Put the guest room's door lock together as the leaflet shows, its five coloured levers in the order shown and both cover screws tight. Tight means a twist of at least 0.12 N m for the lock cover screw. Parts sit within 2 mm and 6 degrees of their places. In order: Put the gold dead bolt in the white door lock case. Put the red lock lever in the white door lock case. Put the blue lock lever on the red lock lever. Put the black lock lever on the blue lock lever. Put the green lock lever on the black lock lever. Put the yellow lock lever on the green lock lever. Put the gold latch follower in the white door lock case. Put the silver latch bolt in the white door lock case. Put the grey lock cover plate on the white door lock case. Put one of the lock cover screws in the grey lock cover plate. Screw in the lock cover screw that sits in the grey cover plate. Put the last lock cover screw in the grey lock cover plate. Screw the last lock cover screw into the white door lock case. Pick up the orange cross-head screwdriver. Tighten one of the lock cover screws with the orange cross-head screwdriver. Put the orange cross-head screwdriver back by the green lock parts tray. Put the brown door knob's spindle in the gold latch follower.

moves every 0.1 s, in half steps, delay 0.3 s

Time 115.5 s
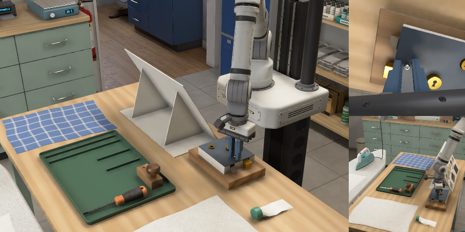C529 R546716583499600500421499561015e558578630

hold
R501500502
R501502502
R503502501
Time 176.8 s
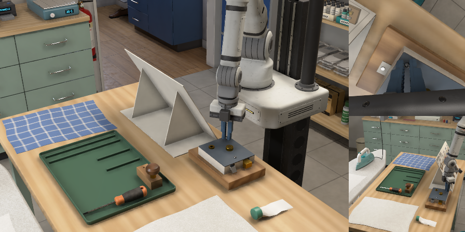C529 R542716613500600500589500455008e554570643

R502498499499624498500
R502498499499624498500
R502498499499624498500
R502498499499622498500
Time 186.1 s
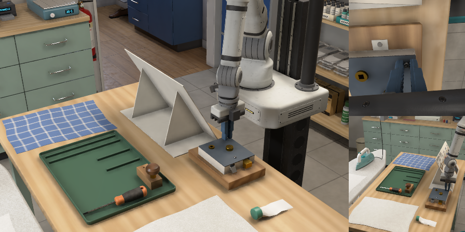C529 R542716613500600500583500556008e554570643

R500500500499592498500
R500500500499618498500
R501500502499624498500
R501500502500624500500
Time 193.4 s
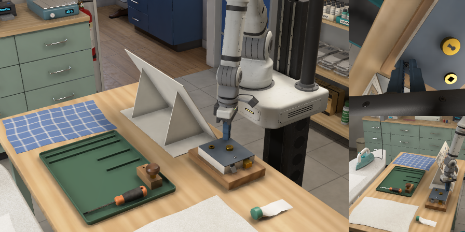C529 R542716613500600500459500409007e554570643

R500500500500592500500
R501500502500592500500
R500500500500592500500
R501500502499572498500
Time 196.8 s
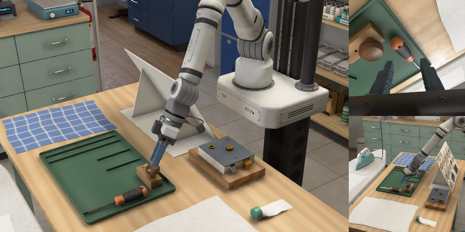C529 R479704555457586471517477404041e537587628

R486550496511484507500
R498524501
R500506500501498502500
hold
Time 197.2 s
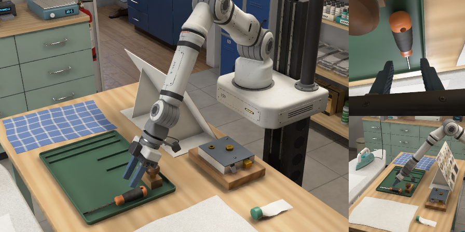C529 R463717550452583472547497412041e527601620

hold
R496510498
R491520496499502498500
R488534495499504498500
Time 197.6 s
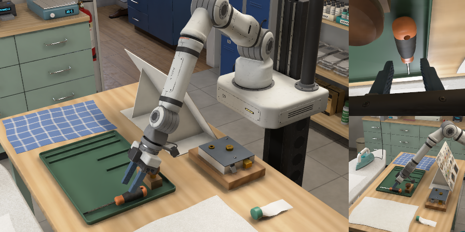C529 R462720549451583472549500413041e526603618

R490540494500504500500
R494538497
R499530498
R500516500
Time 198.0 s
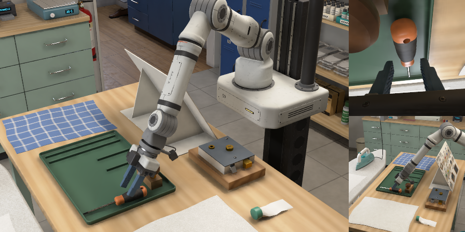C529 R461724549451583473548500412041e525607617

hold
hold
R501498502500500500460
hold
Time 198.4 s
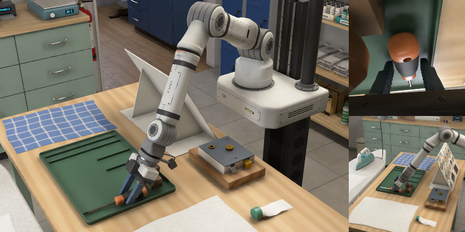C529 R460730548451583473547500412041e523612615

hold
hold
hold
hold
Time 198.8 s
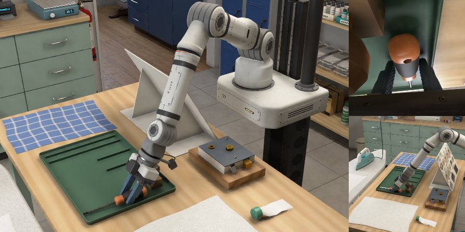C529 R460730548451583473547500412033e523611615

R500478500
R500452500
R498412501502504503500
R500382504505506509500
R508362507511508512500
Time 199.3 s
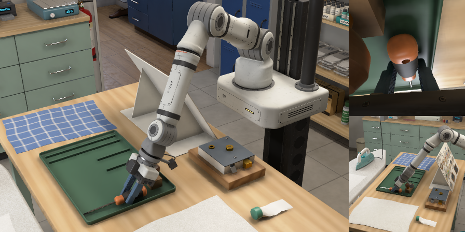C529 R460729548451583473548500412032e523611615

R518358511515510510500
R528358516519512505500
R540362521522512499500
R562374529526510490500
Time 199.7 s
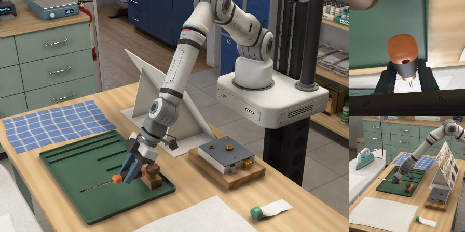C529 R460708549446581478544505411032e529598620

R584388535528508480500
R608412544532502468500
R625436551535496457500
R640464556540490445500
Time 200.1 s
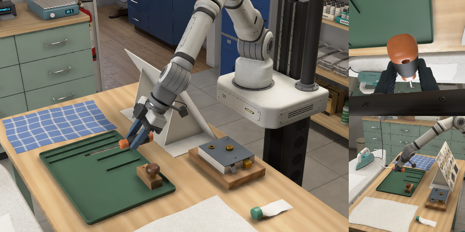C529 R471678554447584497538520410032e542583629

R648484558542486437500
R653498558543482430500
R654502560541480426500
R654506560540478424500
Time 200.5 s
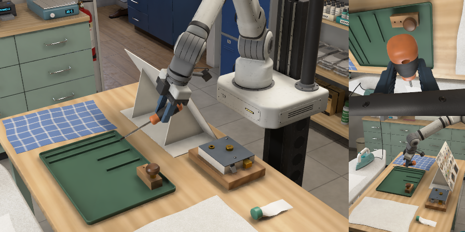C529 R493666563469594515546528416032e547578633

R651510559540476424500
R643528557541478426500
R623544550542482432500
R579556533532488452500
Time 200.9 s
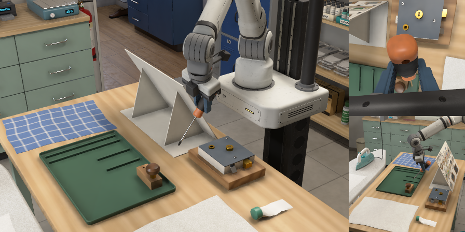C529 R523666576512591540570521432032e549578632

R534556515517496474500
R508538507508500491500
hold
hold
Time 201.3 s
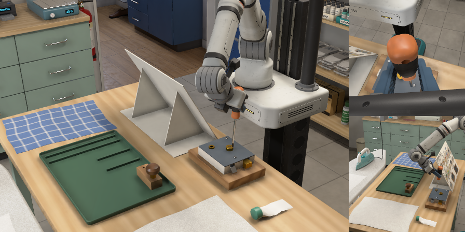C529 R547673585540565565583503445032e550586622

hold
hold
R495506496500518500500
R492510491500536500500
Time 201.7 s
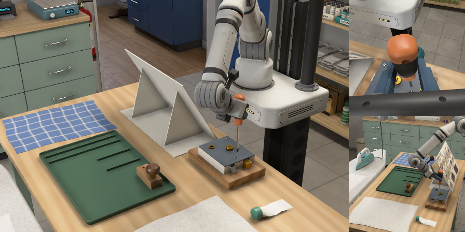C529 R548678586543561567584502445032e548590619

R491510492500548500500
R494510494499544503500
R500506496499528503500
hold
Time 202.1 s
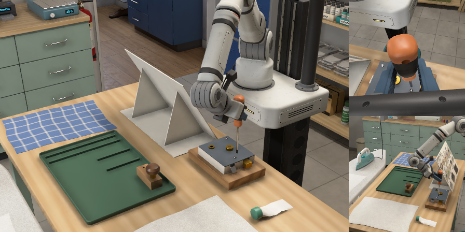C529 R548679585550561562577502436032e546590620

R501498497500502500500
R500498500
hold
hold
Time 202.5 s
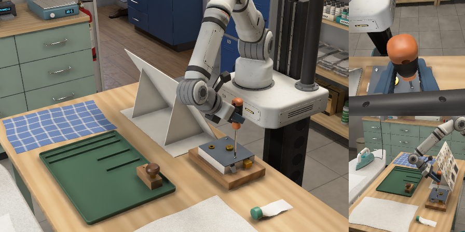C529 R547681584561561550562503421032e542589622

R500500500
R500506500
R500510500
R500514500
R500514500
R500514500
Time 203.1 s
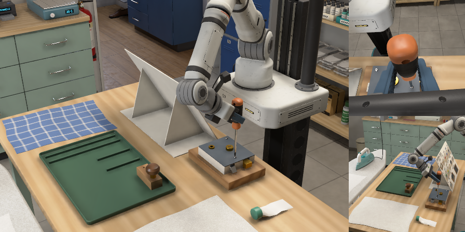C529 R547681584561561550561503421032e542589622

R500514500500502500500
R500510500498508501500
R503510501499516503500
R502508499499520503500
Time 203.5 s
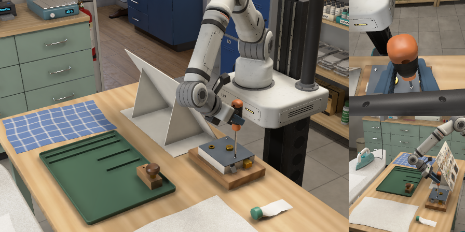C529 R547682584562561550561502421032e542590621

R502508499499522503500
R502506499500530500500
R502506499500538500500
R499506498500542500500
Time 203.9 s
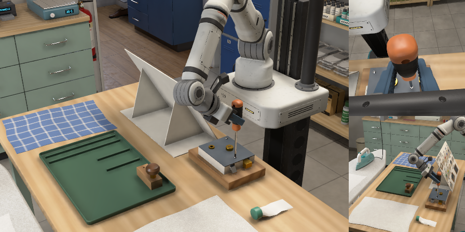C529 R547682584566561544555502416032e541589623

R501506497501542502500
R501506497501544502500
R501506497501544502500
R499506498501546502500
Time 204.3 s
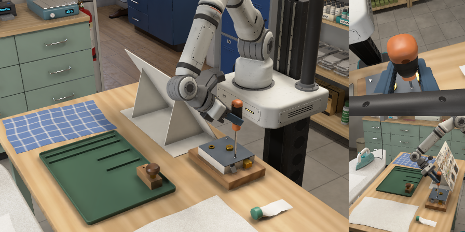C529 R547682584575561528534502406032e538586628

R498506497501544502500
R499506498501534502500
R501506497501524502500
R499500498500490500500
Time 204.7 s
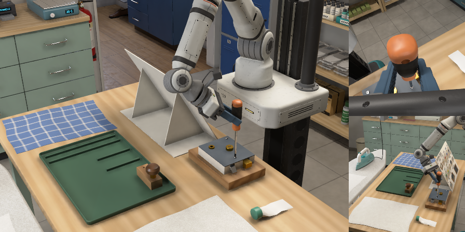C529 R547682583579561505505502400032e537581635

hold
hold
hold
R501500502
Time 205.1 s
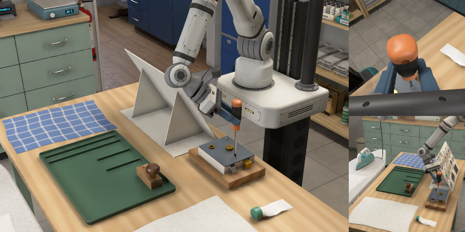C529 R547682583579561496493502400032e538579638

R500492500500498500500
R501476502500492500500
R502466515500474500500
R503466537500446500500
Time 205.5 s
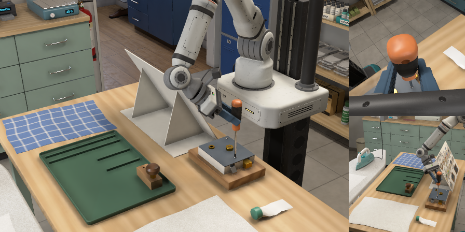C529 R547682583579561499498502400032e537580637

R500478553500422500500
R497490559501410502500
R494498559501406502500
R492502555501404502500
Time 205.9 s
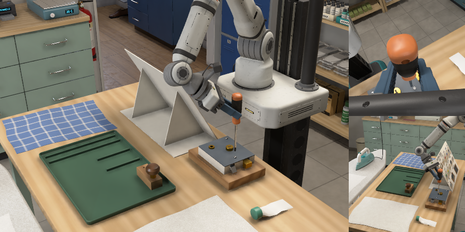C529 R548677587578561514516502401032e539579637

R490504552501404502500
R488506548501404502500
R487506546501404502500
R485506543501404502500
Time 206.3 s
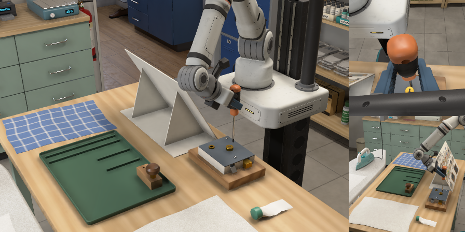C529 R546676598554562557572502430032e545581630

R485506543501404502500
R485506543500406500500
R488506539500418500500
R491506533500438500500
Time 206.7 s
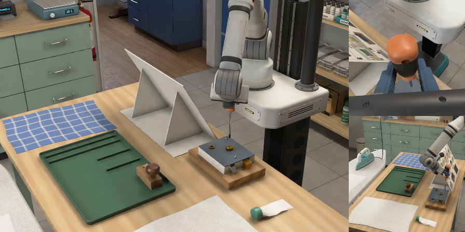C529 R543677607507562578599503489032e557579629

R497504523500462500500
R499502510500482500500
hold
hold
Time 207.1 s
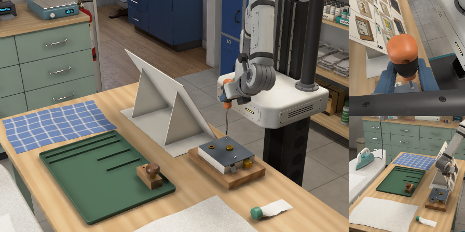C529 R540678615464562570590503544032e568573636

R502502495500494500500
R501506490500488500500
R502508487500484500500
R501508490500484500500
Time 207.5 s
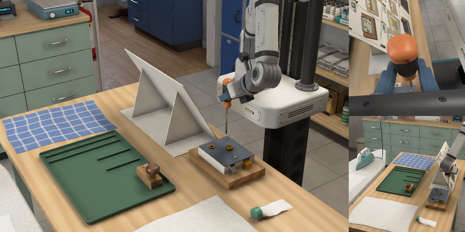C529 R540679616458562567586503551032e569571637

R500504496500488500500
hold
hold
R500500500
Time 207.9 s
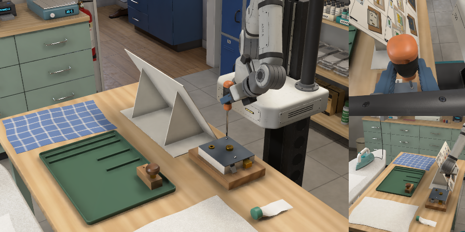C529 R540680614452562562580503559032e571572637

R501504502
R501510502
R501514502
R500514500
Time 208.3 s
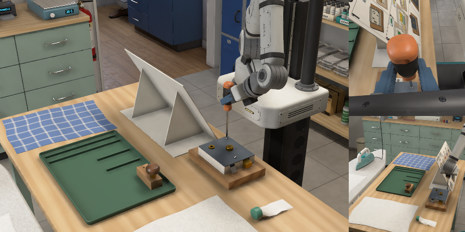C529 R540680614451562561579503561032e571572637

R500512500
R500512500499502498500
R500510500499508498500
R500508500498516497500
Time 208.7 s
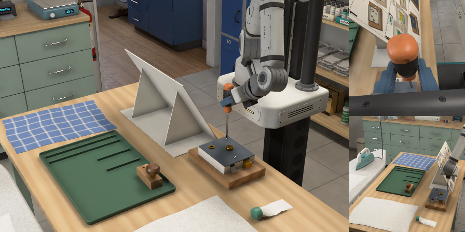C529 R541682614450561561579503561032e571573635

R498506501498520497500
R498506501499522498500
R501506502499528498500
R501506502497536499500
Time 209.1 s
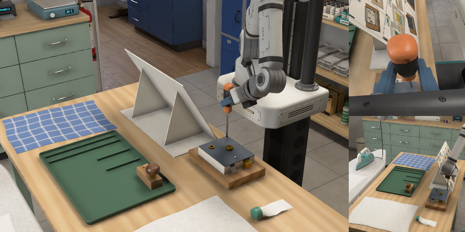C529 R541682614456561566584503554032e570574634

R501506502497540499500
R501506502499540498500
R503506501500530500500
R503506501500522500500
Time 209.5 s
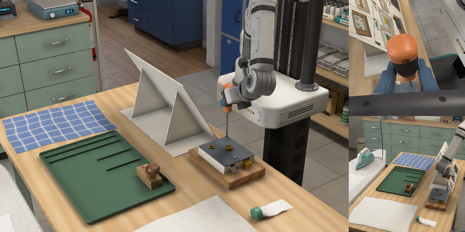C529 R541682614469561573593503538032e567575632

R501504502498516501500
R501504502497516499500
R501506502500516500500
R500506500500516500500
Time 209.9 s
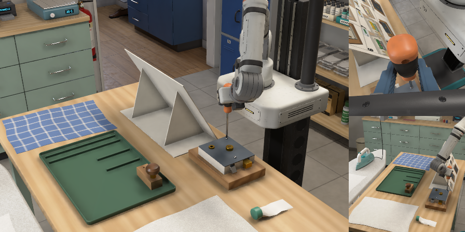C529 R541682614483561577598503520032e563577630

R500506500500516500500
R500504500497516499500
R501506502498516501500
R501506502498516501500
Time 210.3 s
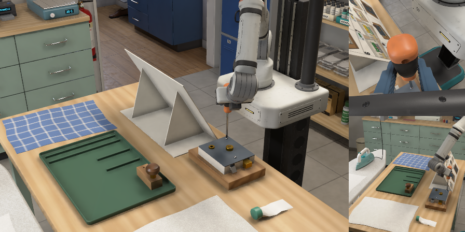C529 R541682614490561579599503511032e561577630

R500500500500500500500
hold
hold
hold
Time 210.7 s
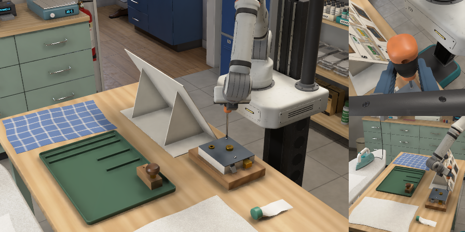C529 R541682615497561579600502502032e559578630

hold
R496480498495500503500
R486462487489502509500
R449468460474508526500
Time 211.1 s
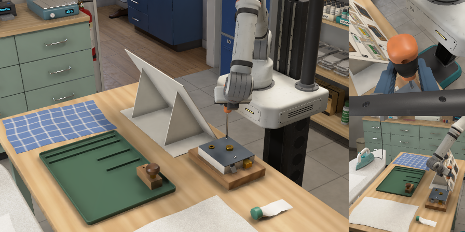C529 R541682615495561579600502505032e559578630

R409494430460516543500
R381518409449522556500
R372532405446522563500
R379538408445522561500
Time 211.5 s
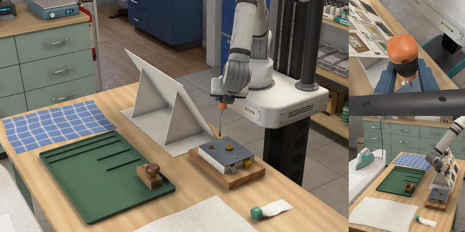C529 R535677609489570571599515500032e559574634

R384538409442522556500
R391538413440522548500
R394536415440520541500
R398538418439520535500
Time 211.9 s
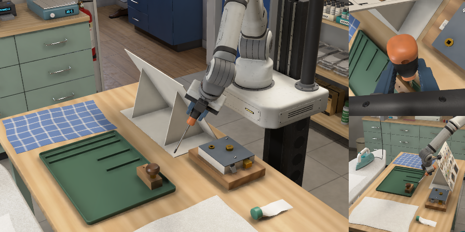C529 R511683590467583545584548473032e554576633

R400538417438520528500
R401544418437518519500
R403552419438518512500
R406570420440518504500
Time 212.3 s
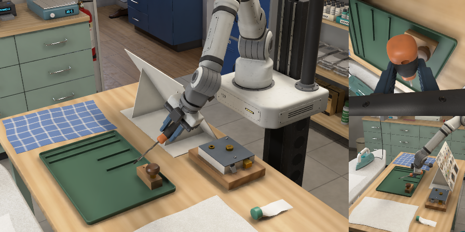C529 R489691573449584517563550441032e548581629

R410586422445516497500
R425608437453512490500
R445620451463510487500
R471608473477506488500
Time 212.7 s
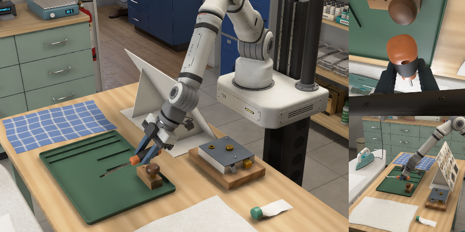C529 R470703557444582489551524417032e538590624

R490582487489504493500
R501544497
R503516501
hold
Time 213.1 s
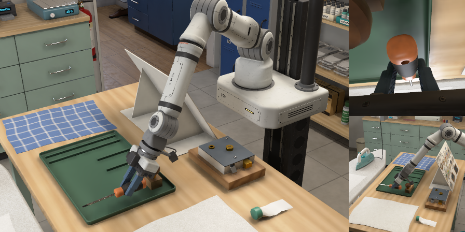C529 R460725548449582475546501411032e526607616

R501500502
hold
R500502500
R500506500
R501508502
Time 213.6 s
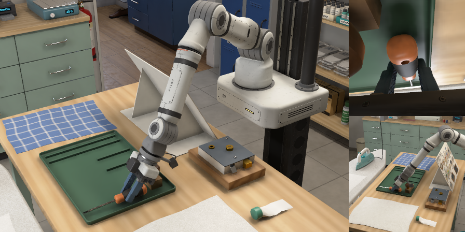C529 R460728548450582474546500411032e524610615

R501510502
R501508502
R500508500498500501500
R500498500500500500500
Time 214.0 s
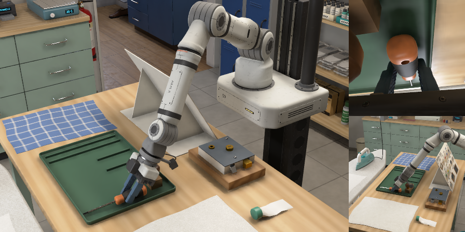C529 R460729548450582474546500411032e524611614

R500498500
hold
hold
hold
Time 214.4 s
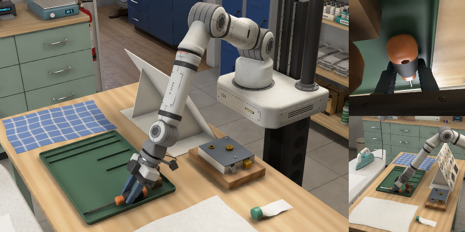C529 R460730548449582474546500411032e524612614

hold
R500498500500500500514
R500498500500500500513
hold
hold
